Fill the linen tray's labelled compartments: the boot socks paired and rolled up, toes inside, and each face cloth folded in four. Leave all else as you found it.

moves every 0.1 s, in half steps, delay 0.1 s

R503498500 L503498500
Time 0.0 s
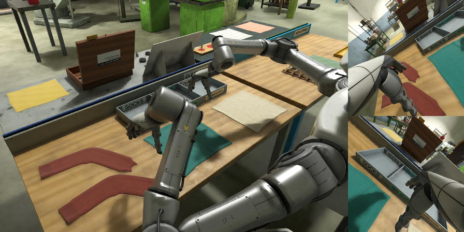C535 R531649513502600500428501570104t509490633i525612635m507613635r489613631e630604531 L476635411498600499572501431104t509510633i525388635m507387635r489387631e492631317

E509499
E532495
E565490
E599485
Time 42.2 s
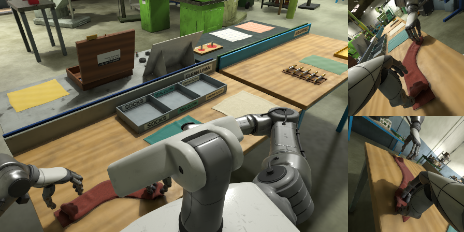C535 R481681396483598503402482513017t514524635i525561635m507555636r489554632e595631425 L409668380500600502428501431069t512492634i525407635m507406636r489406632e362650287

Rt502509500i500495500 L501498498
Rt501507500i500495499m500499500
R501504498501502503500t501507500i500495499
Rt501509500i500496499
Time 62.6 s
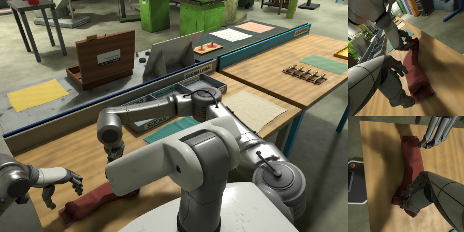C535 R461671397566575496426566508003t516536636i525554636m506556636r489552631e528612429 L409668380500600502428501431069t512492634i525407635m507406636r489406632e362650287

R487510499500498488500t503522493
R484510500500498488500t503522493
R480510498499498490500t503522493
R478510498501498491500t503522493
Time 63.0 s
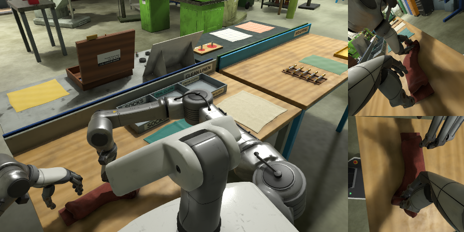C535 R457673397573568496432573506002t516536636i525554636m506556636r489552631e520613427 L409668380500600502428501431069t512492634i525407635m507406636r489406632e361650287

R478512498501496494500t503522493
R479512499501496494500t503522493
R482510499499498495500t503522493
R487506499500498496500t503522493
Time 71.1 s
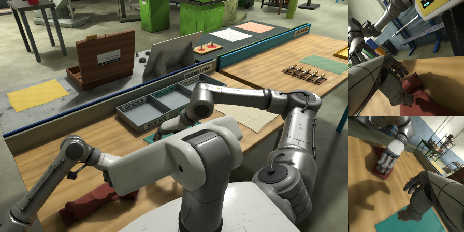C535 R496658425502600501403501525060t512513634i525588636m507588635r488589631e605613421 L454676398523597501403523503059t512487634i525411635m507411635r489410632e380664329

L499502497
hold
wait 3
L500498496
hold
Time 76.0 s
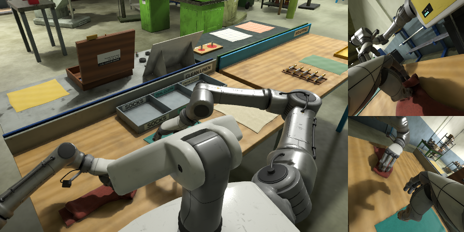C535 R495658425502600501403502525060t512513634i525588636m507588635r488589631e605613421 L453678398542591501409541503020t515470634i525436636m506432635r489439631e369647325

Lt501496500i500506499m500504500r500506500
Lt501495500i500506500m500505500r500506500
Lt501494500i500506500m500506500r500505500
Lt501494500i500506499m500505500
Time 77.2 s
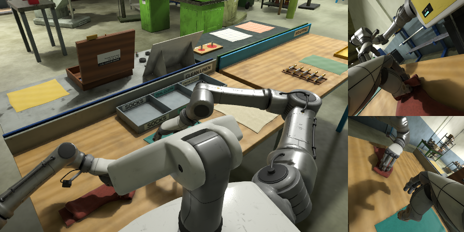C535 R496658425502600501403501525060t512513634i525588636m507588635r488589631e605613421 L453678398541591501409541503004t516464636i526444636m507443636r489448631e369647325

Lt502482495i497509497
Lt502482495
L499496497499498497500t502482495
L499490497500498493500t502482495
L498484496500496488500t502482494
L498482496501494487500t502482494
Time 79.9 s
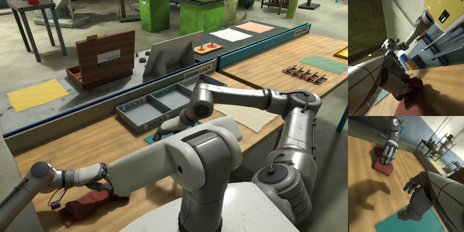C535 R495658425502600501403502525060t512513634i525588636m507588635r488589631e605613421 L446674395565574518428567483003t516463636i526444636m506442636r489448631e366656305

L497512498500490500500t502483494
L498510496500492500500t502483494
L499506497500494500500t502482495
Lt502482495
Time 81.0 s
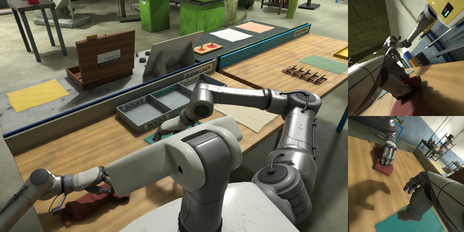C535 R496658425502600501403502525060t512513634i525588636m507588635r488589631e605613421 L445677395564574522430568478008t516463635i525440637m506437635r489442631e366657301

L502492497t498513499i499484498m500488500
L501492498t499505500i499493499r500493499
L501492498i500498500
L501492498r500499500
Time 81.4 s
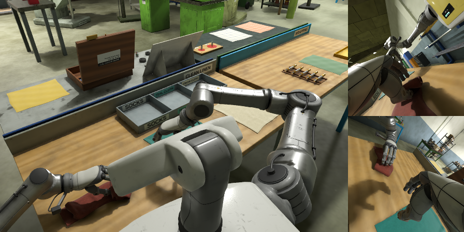C535 R496658425502600501403502525060t512513634i525588636m507588635r488589631e605613421 L445675395564574522430568478036t514476634i525423635m506423635r489423631e366657301

hold
L501496498
hold
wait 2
L493484496499502506500t500502500i500498500m500498500r500498500
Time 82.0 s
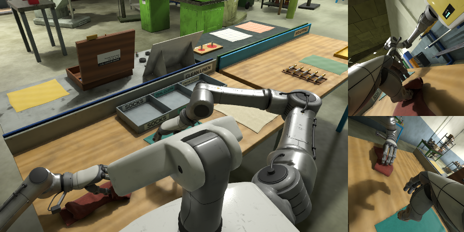C535 R496658425502600501403502525060t512513634i525588636m507588635r488589631e605613421 L445675395564574522430568478036t514475634i525423635m506423635r489423631e365656301

L484472492497502512500t499505500i500495500m500494500r500494500
L483468494495502516500t499509500i500492500m500491500r500491500
L487472494494504517500t498510500i500490500m500490500r500490500
L496478495494506522500t499509500i500491500m500491500r500491500
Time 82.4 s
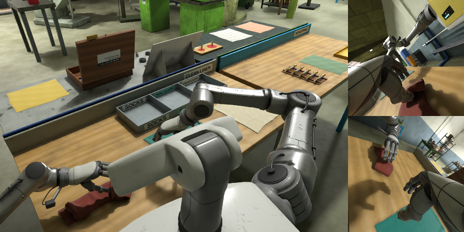C535 R496658424502600501403502525060t512513634i525588636m507588635r488589631e605613421 L442670394558579520424561478050t513482634i525416635m506416635r489415631e363650301

L501482498494506525500e489448531
L506484501496506526500e491448534
L509484501495508527500
L510488499493508526500
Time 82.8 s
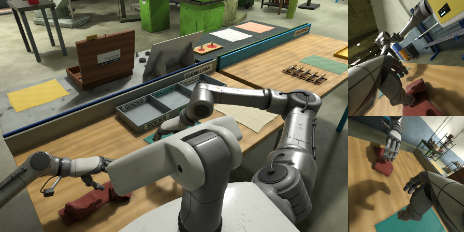C535 R496658425502600501403502525060t512513634i525588636m507588635r488589631e605613421 L442667394544589514414546479064t512489634i525409636m506409635r489408631e360640306

L510488499494508529500
L513490498494508529500
L516492500495506527500
L519494500494506525500
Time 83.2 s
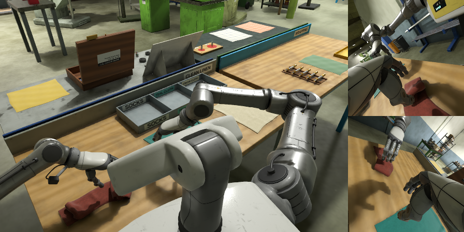C535 R496658425502600501403502525060t512513634i525588636m507588635r488589631e605613421 L444666394526596508405527483064t512489634i525409635m506409635r489408631e360631315

L519494500494508525500
L520494502496506523500
L522496502497506521500
L521496501497504517500
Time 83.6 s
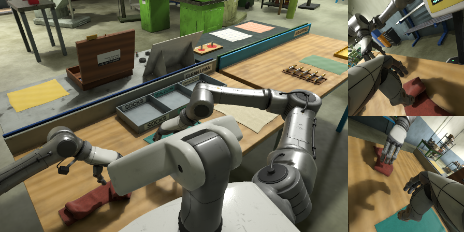C535 R496658425502600501403502525060t512513634i525588636m507588635r488589631e605613421 L447665395509600503401510487064t512489634i525409635m506409635r489408631e363626324

L519496500498504515500
L510498499
L505498499
hold
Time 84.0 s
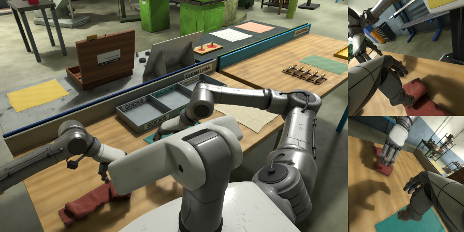C535 R496658425502600501403501525060t512513634i525588636m507588635r488589631e605613421 L450665395500600502401501489064t512489634i525409635m506409635r489408631e365623331

hold
L505498499500500504500t500498500i500502500m500502500r500502500
L514498499498502511500t501494500i500505500m500505500r500505500
L521500501498502515500t501491500i500508500m500508500r500508500
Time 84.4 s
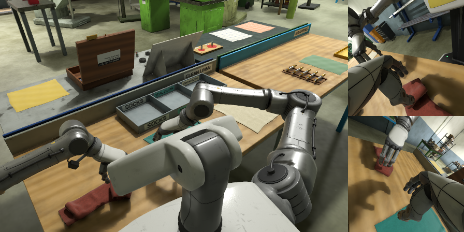C535 R496658425502600501403502525060t512513634i525588636m507588635r488589631e605613421 L451665395499600501401499489062t512488634i525410636m506410635r489409631e366623332

L521504503499502518500t501496500i500505500m500505500r500505500
L521508503498502522500t501497500i500505500m500505500r500505500
L522508502499504525500t501497500i500504500m500505500r500505500
L521510501499504525500r500504500
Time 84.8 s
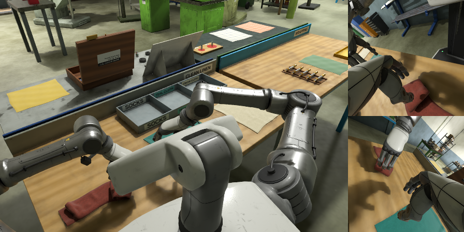C535 R496658425502600501403502525060t512513634i525588636m507588635r488589631e605613421 L455666396485599500402485491048t513481634i525418636m506417635r489417631e370620340

L519514500499504525500t500493499i499504500m500502500
L516518500499504525500t500499500i500501500e535482547
L513520501499502525500
L507520500498502522500
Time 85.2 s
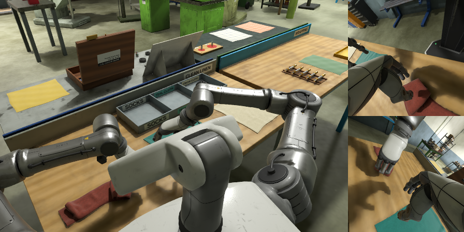C535 R496658425502600501403502525060t512513634i525588636m507588635r488589631e605613421 L458670397467594499406467494040t514477634i525421636m506420635r489420631e377617349

L504522498498502515500
L500522496500502512500
L499524495499500509500
L498520496501500505500
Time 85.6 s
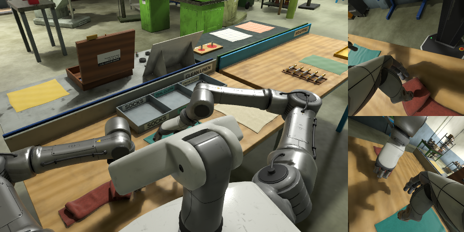C535 R496658425502600501403501525060t512513634i525588636m507588635r488589631e605613421 L458675397456590499410456495042t514478634i525421636m506420635r489420631e382616355

L498518496500500504500
L498510496
hold
hold
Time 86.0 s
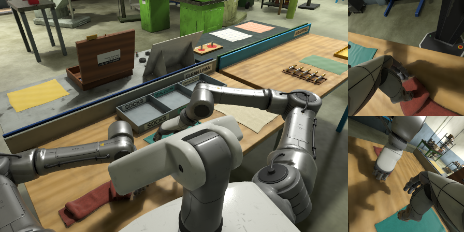C535 R496658425502600501403501525060t512513634i525588636m507588635r488589631e605613421 L458678397454589498411454495042t514478634i525421636m506420635r489420631e383618356

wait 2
L497498498502500497500t501496500i500504500m500503500r500504500
L492498498501500494500t501495500i500506500m500505500r500505500
L488500497500500493500t501495500m500505500r500505500
L488500497500500493500t501495500i500506500m500505500r500505500
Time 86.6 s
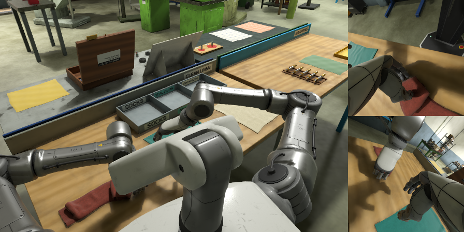C535 R496658425502600501403501525060t512513634i525588636m507588635r488589631e605613421 L457678397456590499411456495036t514475634i525424636m506423635r489423631e381618355

L489500498501500491500t501495500i500506500m500505500r500505500
L490500497502500492500t501495500i500506500m500505500r500505500
L489500496502500492500t501495500i500506500m500505500r500505500
L489502496500500493500t501496500i500506500m500505500r500505500
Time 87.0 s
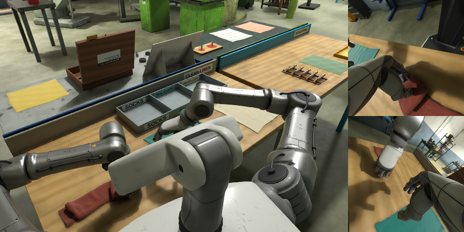C535 R496658425502600501403501525060t512513634i525588636m507588635r488589631e605613421 L455678397461592499408461495023t515470634i525431636m506429635r489429631e378619351

L488502497500500493500t501495500i500506500m500505500r500505500
L489500498500500493500t501495500i500506500m500505500r500505500
Lt501495500i500506500m500505500r500505500
L498500496501500498500t501495500i500507500m500505500r500505500
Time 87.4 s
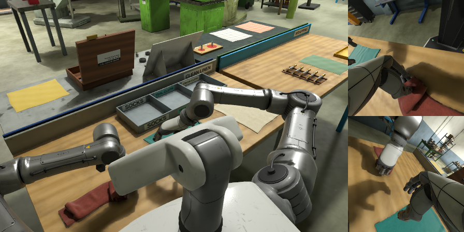C535 R496658425502600501403501525060t512513634i525588636m507588635r488589631e605613421 L453679397466594499406466495011t516465635i525438636m506435635r489436631e376621348

Lt501494500i499507499m500505500r500505500
Lt501493500i499508498m500506500r500505500
Lt501492499m500506499r500505500
Lt501496499m500507499r500506500
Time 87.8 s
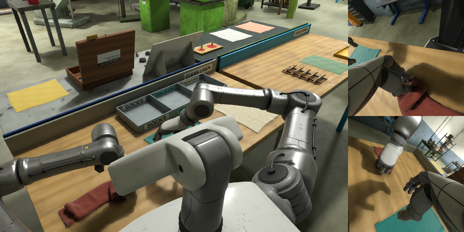C535 R496658425502600501403501525060t512513634i525588636m507588635r488589631e605613421 L453679396466594499406466495004t516463636i525443636m506440636r489442632e375621347

Li499503499m500508498r500505500
Lt502491498i499504499m500503498
Lt502485496i498506498m500502497
Lt503481495i498508497m500503497
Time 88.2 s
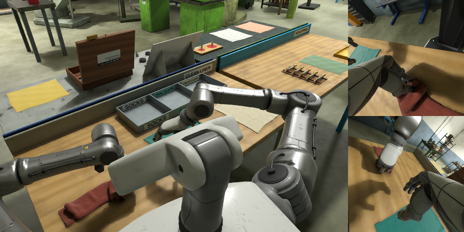C535 R496658425502600501403501525060t512513634i525588636m507588635r488589631e605613421 L453679396466594499406466495003t516464636i525445636m507444637r489448632e375621347

Lt502480494m500506497
Lt502481494i498509496
L497494498500498496500t502482494
L495488497501498491500t502482494
L490484497501498487500t502482494
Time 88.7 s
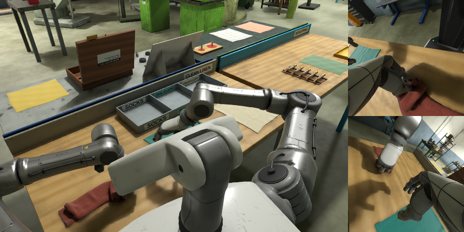C535 R496658425502600501403501525060t512513634i525588636m507588635r488589631e605613421 L453678396467594499406467494002t516461636i526443636m507441637r489448632e375621347

L490480497503498483500t502482495
L489480496502496480500t502483495
L489480496501496479500t502483495
L486482496502496478500t502483495
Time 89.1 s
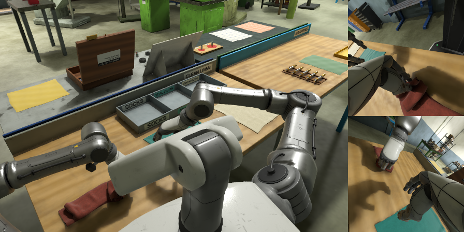C535 R496658425502600501403501525060t512513634i525588636m507588635r488589631e605613421 L451675396478598500403478492002t517461636i526443636m507441637r489448632e371621341

L483484497503496476500t502483495
L483486497504494474500t502483495
L484488495506490475500t502483495
L483490494506488475500t502483495
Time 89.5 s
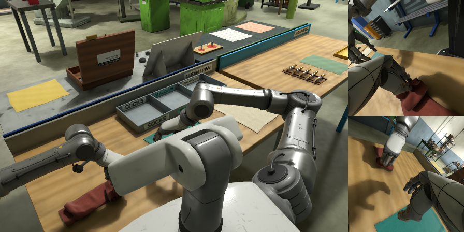C535 R496658425502600501403501525060t512513634i525588636m507588635r488589631e605613421 L449672396495600501401495489002t517460636i527443636m507441637r489448632e366623332

L481492493504488474500t502483495
L481492493505490473500t502483495
L483494494507490474500t502483495
L481496493507488474500t502483495
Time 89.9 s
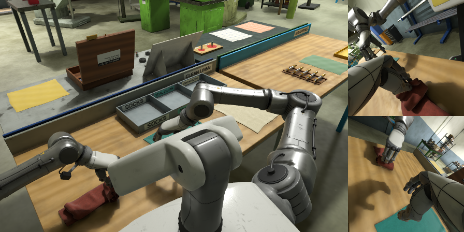C535 R496658425502600501403501525060t512513634i525588636m507588635r488589631e605613421 L446670395513599505403513481002t517460636i527443636m507441637r489448632e362627321

L480498495507488474500t502483494
L481500493507488474500t502483494
L480500495507488474500t502483494
L481502496507488476500t502483495e495520455
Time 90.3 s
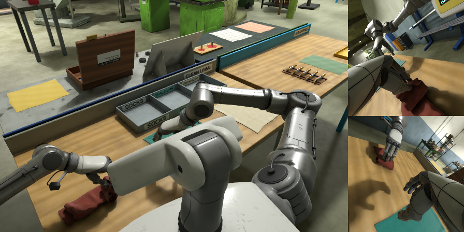C535 R496658425502600501403501525060t512513634i525588636m507588635r488589631e605613421 L442669394530595511409532474002t517460636i527443636m508441637r489448632e359632310

L483504494508488479500t502483495e497520458
L484504495507488481500t502483495
L484506495507486481500t502483495
L486506496508488484500t502483495
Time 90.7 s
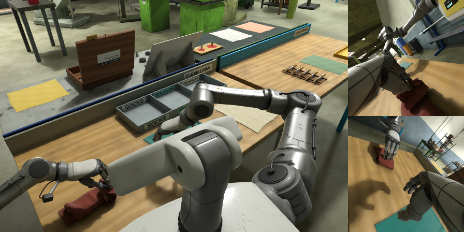C535 R496658425502600501403501525060t512513634i525588636m507588635r488589631e605613421 L438670394543588519418547469002t517460636i527443636m508441637r489448632e358636301

L489506496507490485500t502483495
L490506497506490487500t502483494
L490506497504492489500t502483494
L492504498505494491500t502483494
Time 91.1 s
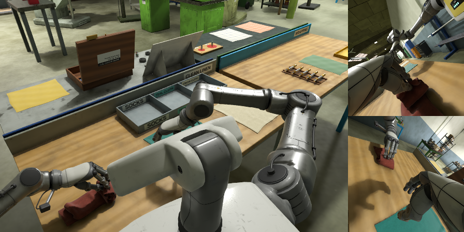C535 R495658425502600501403501525060t512513634i525588636m507588635r488589631e605613421 L436671394551582527426557465002t517460636i527443636m508441637r489448632e359642294

Lt502483495
Lt502483495
L501498498t502483495
Lt502483495
Lt502483495
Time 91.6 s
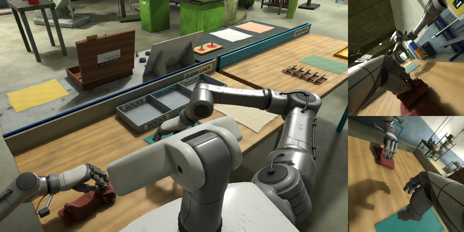C535 R495658425502600501403502525060t512513634i525588636m507588635r488589631e605613421 L435671394553579530429561464002t517460636i527443636m508441637r489448632e360644291

Lt502483495
Lt502483494
Lt502483494
Lt502483494
L499500497500498500500t502483495
L499502495501496498500t502483495
L497504493502494497500t502483495
L495504492502494497500t502483494
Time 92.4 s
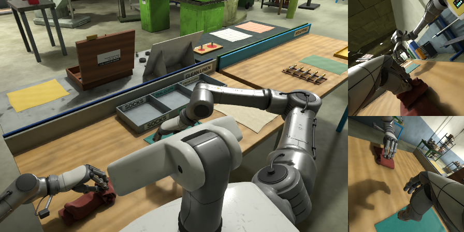C535 R495658425502600501403502525060t512513634i525588636m507588635r488589631e605613421 L434672393553579531430562463002t517460636i527443636m508441637r489448632e360644290

L492504490502494497500t502483494
L492502490502492497500t502483494
L490504489503492495500t502483495
L489506487503492495500t502483495
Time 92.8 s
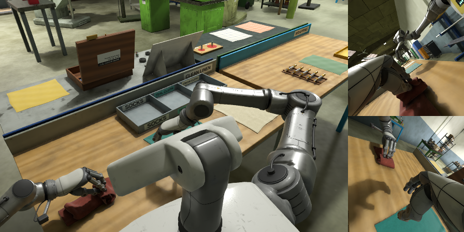C535 R495658425502600501403502525060t512513634i525588636m507588635r488589631e605613421 L432673392553577535434564460002t517460636i527443636m508441637r489448632e360645286

L487508487502490497500t502483495
L487508487501490498500t502483495
L488508488501492498500t502483495
L490506489502494497500t502483494
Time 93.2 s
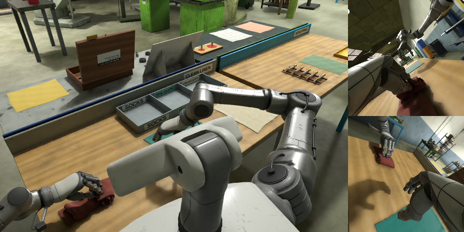C535 R495658424502600501403502525060t512513634i525588636m507588635r488589631e605613421 L429675390553575539438566457002t517460636i527443636m508441637r489448632e360646280

L491504492502494497500t502483494
L491506492501494498500t502483494
Lt502483495e500498496
Lt502483495
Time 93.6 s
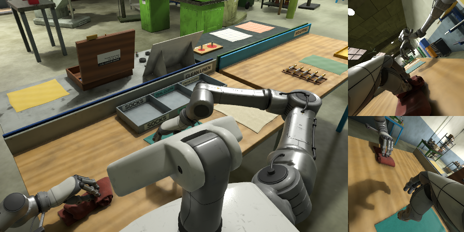C535 R495658425502600501403502525060t512513634i525588636m507588635r488589631e605613421 L427676388552574542441567455002t517460636i527443636m508441637r489448632e361647276

Lt502483495
Lt502483495
Lt502483495
Lt502483495i497511497
L501496498t501491496i498504499m499501498r500494500
L501494498t499505498i499491500m499491499r500486501
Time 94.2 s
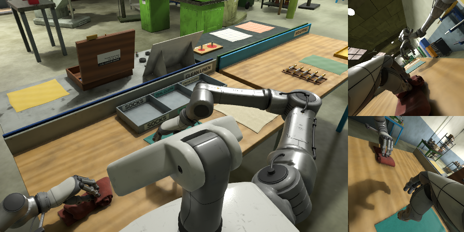C535 R495658425502600501403502525060t512513634i525588636m507588635r488589631e605613421 L427676388552574542441567455002t517460636i527443636m508441637r489448632e361646276

L501492498t498514498i499482499m499488499r500478500
L501492498t497516499i500481499m499486499r500484499
L501492498i499487499m500490500
L502492497t499504500i499496500r500495500
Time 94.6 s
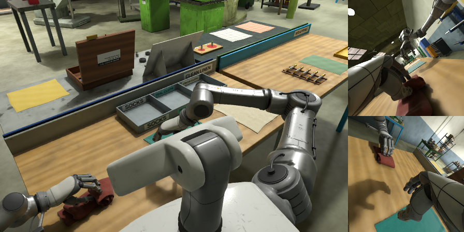C535 R495658425502600501403502525060t512513634i525588636m507588635r488589631e605613421 L427675388552574543441567455027t515471634i526428636m506429636r489428632e361646276

L501494498m500498500
L503494499
hold
hold
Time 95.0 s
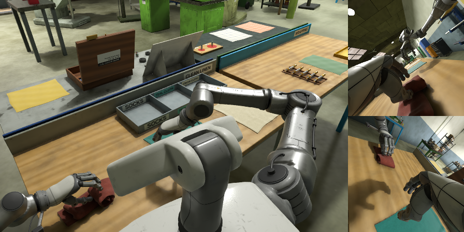C535 R495658424502600501403502525060t512513634i525588636m507588635r488589631e605613421 L427674388552574543441567455036t514475634i525423636m506423635r489423632e360645276

hold
L493484491497502505500t499503500i500497500m500497500r500496500
L488468488494502510500t499506500i500493500m500494500r500493500
L487462487489502514500t498509500i500490500m500491500r500490500
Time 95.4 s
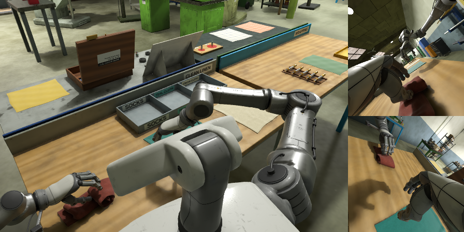C535 R495658425502600501403502525060t512513634i525588636m507588635r488589631e605613421 L426672387551576541439565455039t514477634i525422636m506421635r489421632e360644276

L492466490487502518500t499509500i500491500m500491500r500491500e482422515
L495474497486504520500e483422525
L502480501485504521500e488436532
L505484503483504525500
